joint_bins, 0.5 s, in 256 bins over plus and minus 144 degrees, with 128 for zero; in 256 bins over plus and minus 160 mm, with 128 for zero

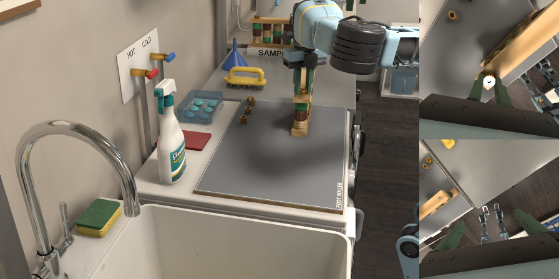R joints 133 20 -78 97 -69 106 -99, 428 -56 1173, 0 0 -100, 0 -100 0, 110. L joints 134 66 -107 119 98 -88 -166, 422 325 1006, 0 0 -100, -61 -79 0, 24. Torso joints 438. Base. Camera -92 1441 1509, 53 -69 -48, -80 -59 -3

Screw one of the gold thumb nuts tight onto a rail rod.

128 128 128 128 128 128 128 255 128 128 127 128 128 128 165 91 129 128 128 128
